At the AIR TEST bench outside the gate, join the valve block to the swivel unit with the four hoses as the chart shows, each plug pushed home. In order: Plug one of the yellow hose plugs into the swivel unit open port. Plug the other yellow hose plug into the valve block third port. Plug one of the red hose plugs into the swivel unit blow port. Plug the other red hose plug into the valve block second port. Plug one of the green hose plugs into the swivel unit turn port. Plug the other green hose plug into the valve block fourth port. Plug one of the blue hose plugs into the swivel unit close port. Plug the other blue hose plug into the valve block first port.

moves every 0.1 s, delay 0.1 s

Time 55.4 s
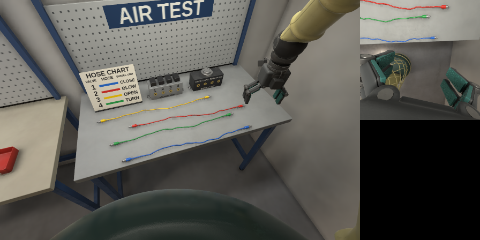C551 R581610371500600500600500498112e571457299

hold
B504500505
B514500518
R499501502 B526501535
R497502506 B537502551
B545502560
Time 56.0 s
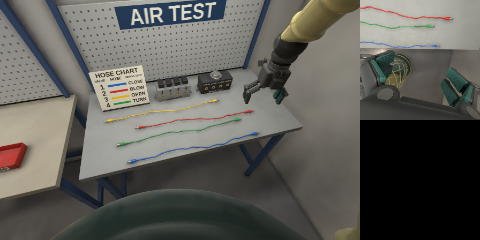C551 R580610371500600500600500498112e572457296

R497500502 B549503564
B548503564
B543502556
B535501544
B523501530
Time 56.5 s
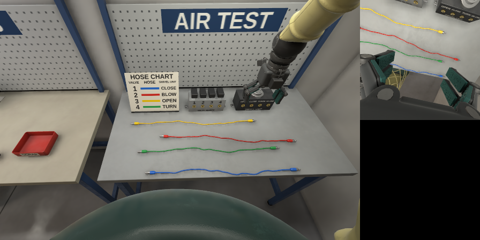C551 R580611371500600499600500498112e572457295

R501498496
R502498494
R502498495
hold
hold
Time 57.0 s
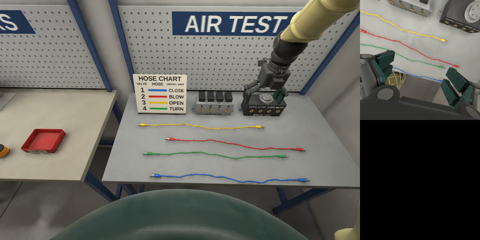C551 R581610371500600500600500498112e570457300

hold
hold
hold
hold
hold
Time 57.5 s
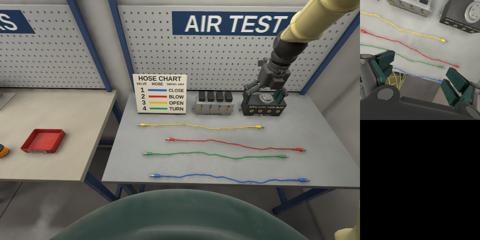C551 R581610371500600500600500498112e571457299

hold
R500504499e500505500
R500512499e500512500
R500520500e500519501
R499525501e500523503
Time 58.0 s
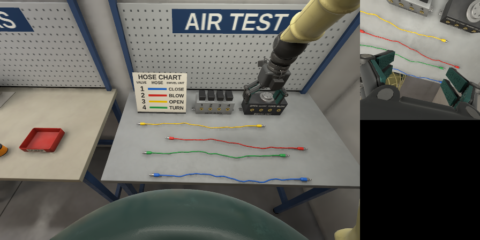C551 R581611371500600500600500498112e571456299

R499526500e500523503
R500522499e500522501
R500520499e500521500
R500520500e500521500
R499521500e500521500
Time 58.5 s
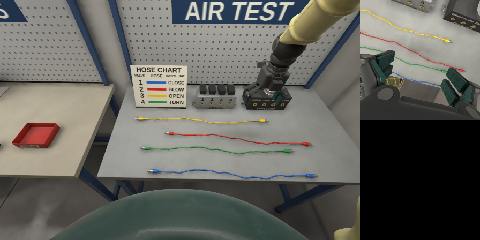C551 R581612371500600500600500498112e571457300

R499520500e500521499
R500516500e500519497
R500510500e500515495
hold
hold
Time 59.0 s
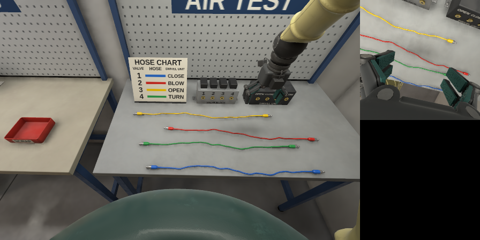C551 R581610371500600500600500497112e571456299

hold
hold
hold
R502501501500502500489
R505502503500504500480
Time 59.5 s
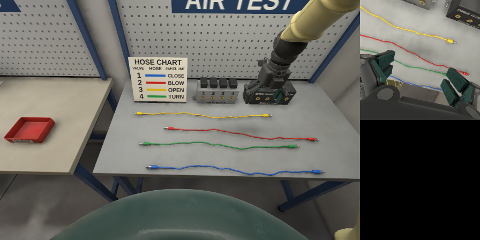C551 R581610371500600500600500497112e571457299

R510504507500506500500
R514506510500510500486
R516507512500514500500
R516508512500516500490
R516508511500517500500
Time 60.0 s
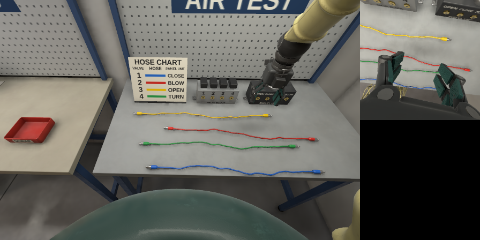C551 R587613376500600500598500479079e571460303

R516508511500518499489
R515507511500519499500
R513508510500519500490
R513507509501518500500
R513508509501518499490
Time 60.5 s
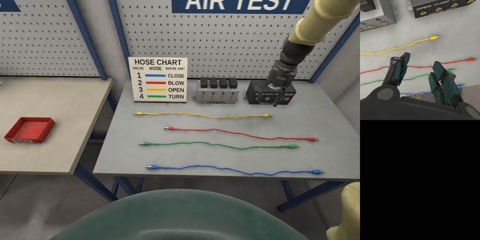C551 R596617382499600499585500447055e570465311

R512508509500518499500
R511509509500518500489
R512509509500519500500
R513510508500519500500
R511511508501518500500
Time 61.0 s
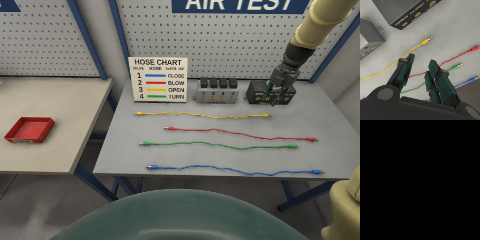C551 R603622386500600499561500421036e567471319

R510511508501518499500
R510512507500518499500
R511514507500518500500
R511516507500518500500
R511518506500519500500
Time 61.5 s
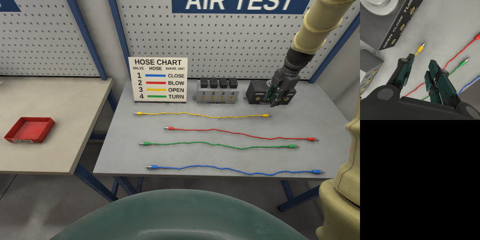C551 R609629391500600500531500405036e565478327

R509520506500518500500
R506522506500517500500
R505523505501514499500
R504522503501511499500
R502516501
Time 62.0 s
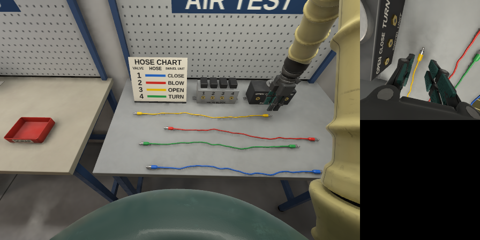C551 R613641394500600500501500400036e564488336

R500510500500502500500
R500504500
hold
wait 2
R499502499
R499505499
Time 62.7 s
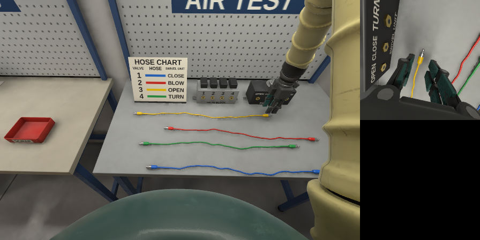C551 R613645394500600500497500400036e565492339

R499510500
R500515500
R499519501
R499520501
R498519500
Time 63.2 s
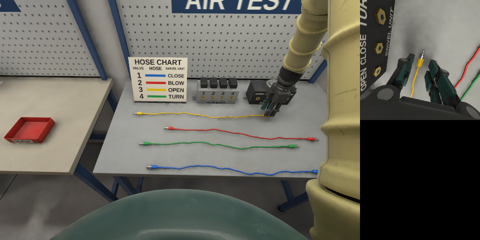C551 R613651394500600500497500400036e567496341

R498517500
R499512500
R499507499
R499503499
hold
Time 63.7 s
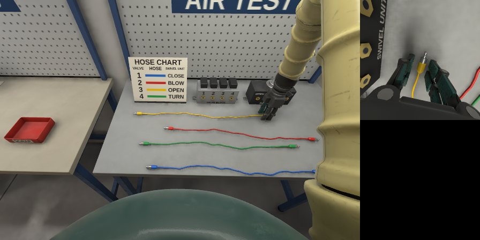C551 R613659394500600500497500400036e569500344

R499503500500499500500
hold
R499503499500500500500
hold
R499502499
R498501499
hold
R498501499
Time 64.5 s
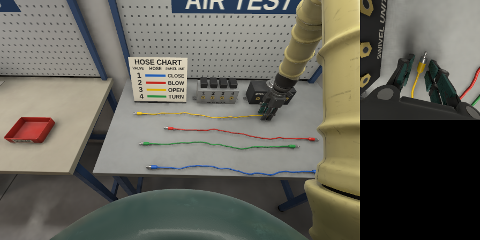C551 R612659394500600500498500400036e569500344

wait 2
R499501499500500500490
R499501499500500500490
R499501499500500500490
R499501500500500500495
hold
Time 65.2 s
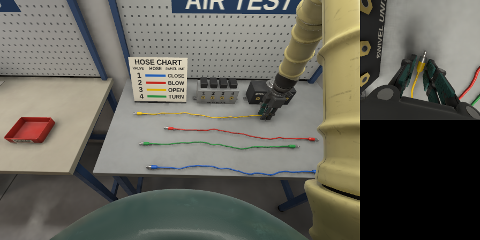C551 R612659394500600500498500400027e569500344

R499501500500500500494
R499501500500500500497
hold
R500500500500500500490
R500500499500500500490
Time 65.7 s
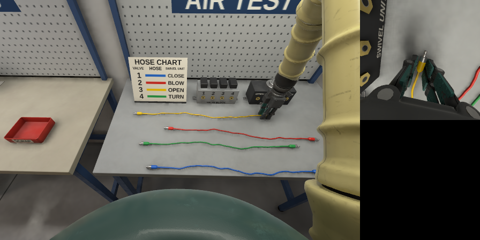C551 R612659394500600500498500400022e569500344

R500500499500500500490
R499500500500500500492
hold
hold
R500500500
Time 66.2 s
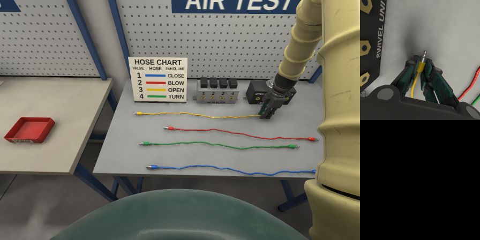C551 R612659394500600500498500400015e569500344

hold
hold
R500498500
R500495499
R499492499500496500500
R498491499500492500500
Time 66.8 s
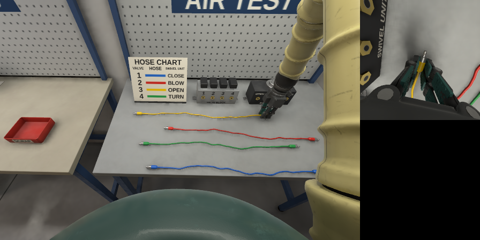C551 R612657394500600500499500400014e569499343

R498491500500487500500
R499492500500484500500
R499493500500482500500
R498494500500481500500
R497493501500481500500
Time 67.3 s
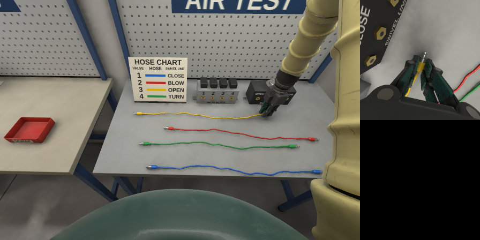C551 R611653394500600500526500404016e572495340

R498493501500481500500
R498494501500482500500
R498496500500482500500
R497496500500481500500
R497496500500481500500
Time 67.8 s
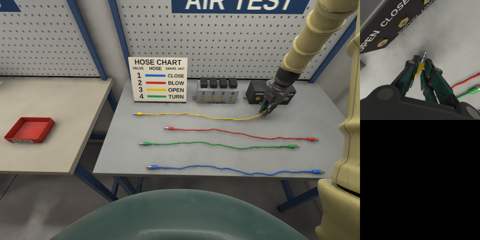C551 R610651394500600500558500419015e577492337

R497496501500481500500
R496497502500481500500
R496497502500481500500
R496497503500481500500
R495497504500481500500
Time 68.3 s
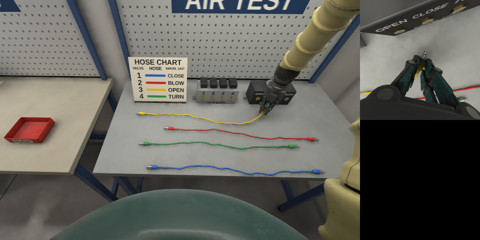C551 R609649395500600500583500444015e582490335

R496498504500482500500
R497499505500481500500
R497499506500481500500
R498499507500482500500
R498499507500483500500
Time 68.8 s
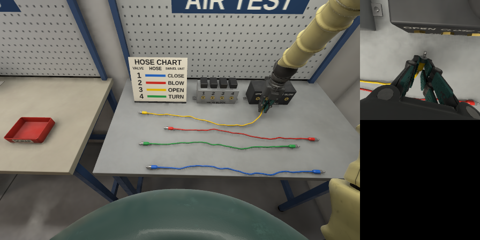C551 R607648398500600500597500477015e587491333

R497500507500485500500
R498500507501488500500
R499499506
R499499505500498500500
hold
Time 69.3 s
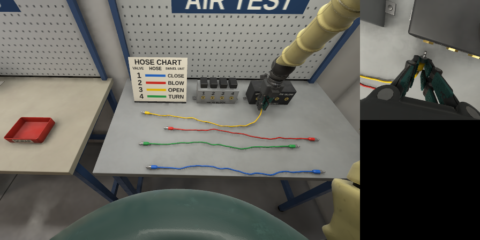C551 R606648402500600501600500497015e590492333

hold
hold
hold
R500500501499500500500
R500500502498500500500
R500499503495500500500
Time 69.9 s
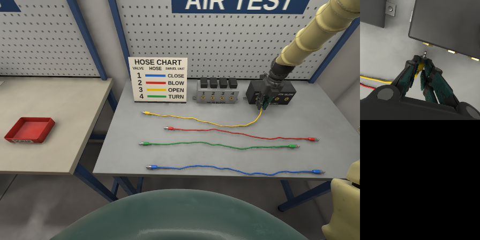C551 R606648402500600499600500497015e590493334

R500498504493500499500
R500499505492500499500
R500499505492500500500
R500499504494500500500
R500499503497500500500
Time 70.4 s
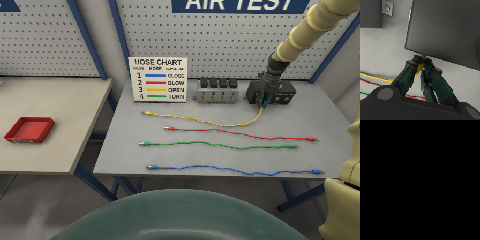C551 R606648404500599488600499497015e588497338

hold
hold
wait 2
R499499500
R498499500
R498499501
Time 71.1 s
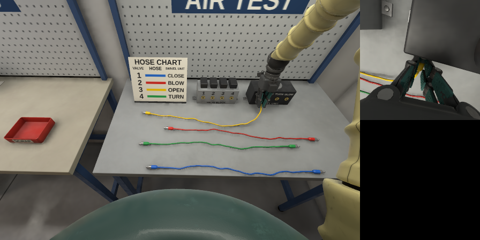C551 R606648405500599485600499497015e587498339

R499499502
R500499502
R500500503
R500500503
R499499503
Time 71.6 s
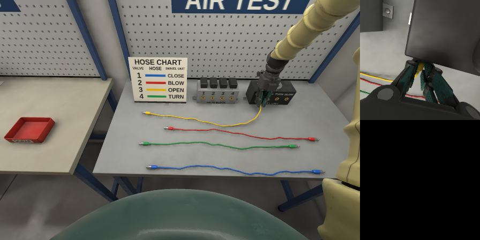C551 R606648406500599485600499497015e587499339

hold
R499499502
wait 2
R499499502
R500499504
R500499505
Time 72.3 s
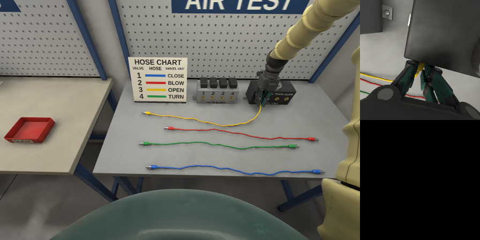C551 R606648407500599484600499497015e586499340

R499500505
R499500505503500500500
R500500506504500500500
R500500506504500500500
R500500507
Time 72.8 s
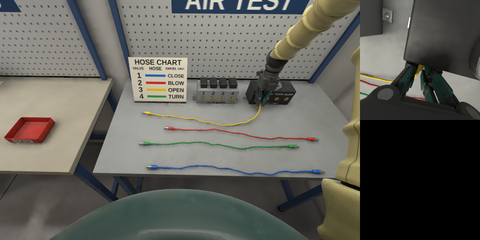C551 R606648408500599486600500497015e587500340

R500500507503500500500
hold
hold
R500499508
R500499509
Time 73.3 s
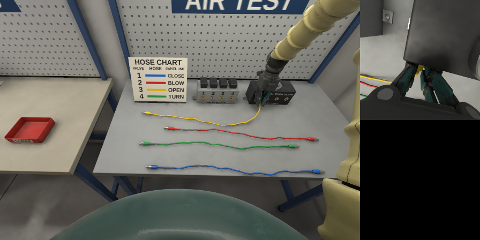C551 R606648409500599488600500497015e587499340

R499499510
R499499509
hold
R500500508
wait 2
R500500509
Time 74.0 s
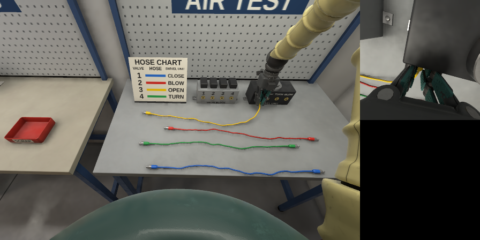C551 R606648410500599488600500497015e587500341

R499500510
hold
hold
hold
R500500507
R499499505
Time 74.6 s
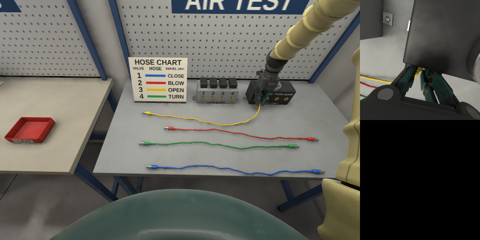C551 R606648410500599488600500497015e587500341

R499499502501500500500
R499499500
R499499498500500500500
R499499496
hold
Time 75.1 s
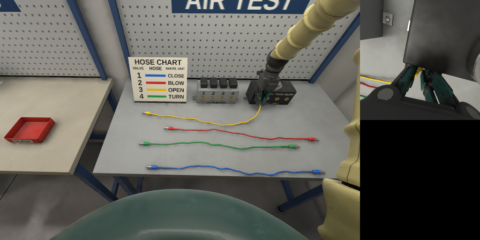C551 R606648409500599488600500497014e587499339

hold
R499499498499500500500
R499499499499500500520
hold
hold
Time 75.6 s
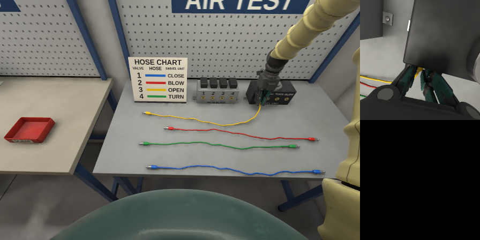C551 R606648409500599488600499497016e587499339

hold
hold
hold
R499495500
R498490498
R496481495
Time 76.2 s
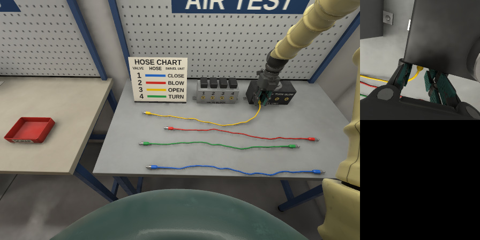C551 R606647409500599488600500497035e587499339

R492474491
R479471488
R466474485500499500500
R456480487500495500500
R451486489500491501500
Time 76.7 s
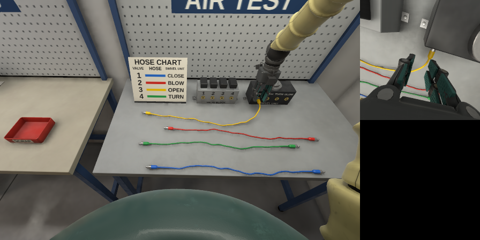C551 R599636405500599488600500497035e581487332

R449491490500489501500
R448493491500487501500
R447494493501486501500
R446496495501485501500
R447497497501483502500
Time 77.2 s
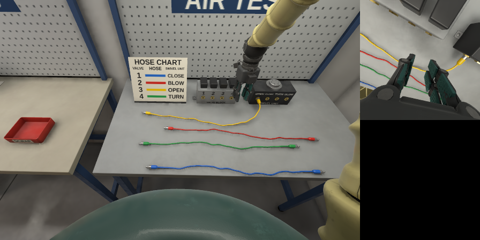C551 R570630399502599490598500519035e567479328

R448498498501482502500
R448498498501482502500
R447499497501481502500
R448501497501481502500
R450502498501481502500
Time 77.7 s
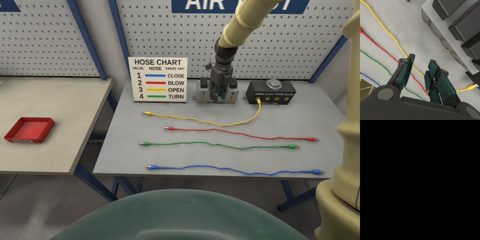C551 R542629397502600493587502550035e556478327

R450502499501482502500
R449502499502482502500
R449503500502481501500
R448504501501481501500
R447505500501482502500
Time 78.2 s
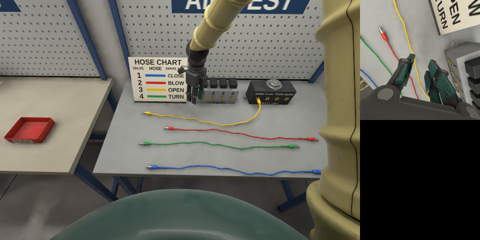C551 R514630397502600496564502577035e544480329

R447505500501483502500
R447505500501484502500
R447506501501485502500
R448508501502486501500
R449510502502488501500
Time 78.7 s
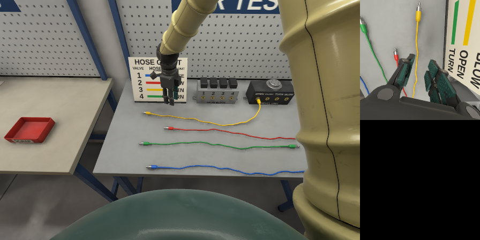C551 R486633397501600498537502593035e532486333

R450514501501491501500
R454517501500494501500
R464520500500497501500e484523512
R475519501e493521512
R487515500e499516510
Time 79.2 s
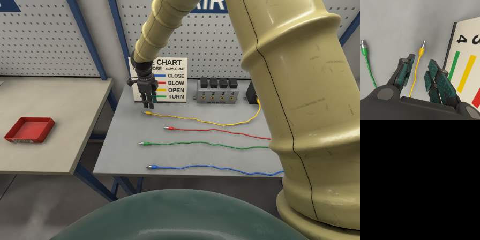C551 R461641398501600499522501598035e519497337

R495511500
R499505500
hold
hold
hold
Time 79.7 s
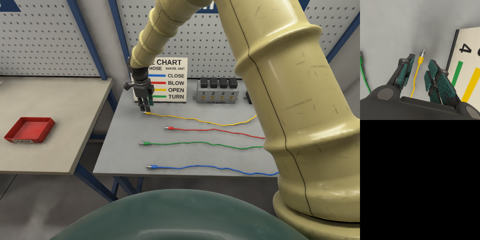C551 R457646398500600499522501598035e517502340

R500502500
R500505500
R501509500
R501513500e501508506
R501516500501499500500e505512509
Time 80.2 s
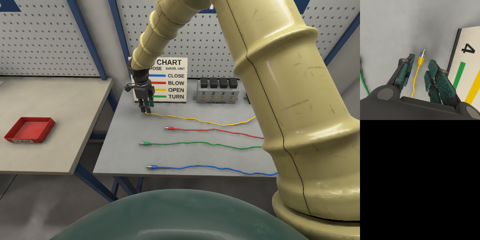C551 R457649398500600499522501598035e517503341

R501518500e508515511
R501518500
R500515501
R499511500
R499506500
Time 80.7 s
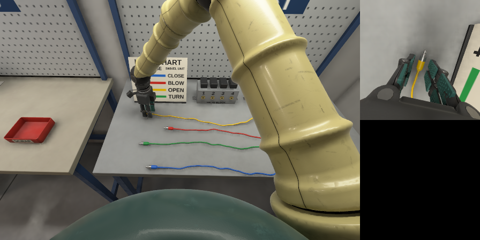C551 R457658398500600500521500598035e519510345

hold
hold
R500500500500500500472
hold
hold
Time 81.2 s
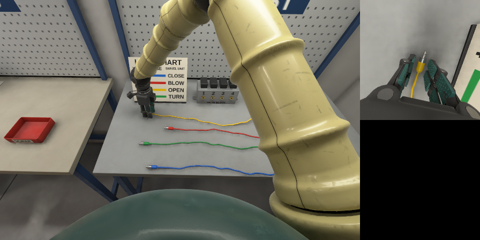C551 R457659399500600500521500598032e518511346

hold
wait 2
R501498499
R502494499
R505488497
R509483494
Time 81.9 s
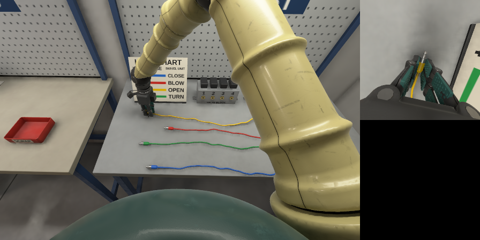C551 R458657398500600500521500598014e519510345

R516481490500502500500
R523481487500505500500
R530481485499509500500
R534483484499512499500
R537487484499514499500
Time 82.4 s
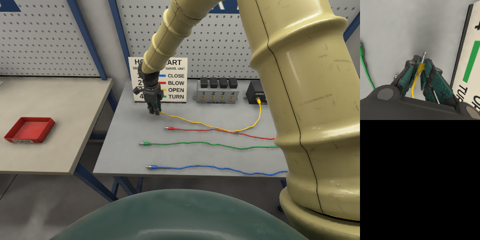C551 R470647392500600500531500595014e525498340

R538489485498516499500
R538492486498518499500
R538495487498519499500
R537496488498519499500
R535496489498518499500
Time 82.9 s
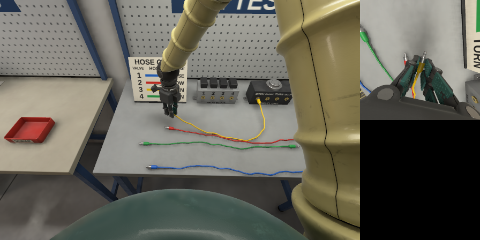C551 R490643384500600498559502580014e533487333

R535496491499518499500
R535497492499518498500
R534498493499518498500e513492495
R534499495499518499500
R536500497498519499500
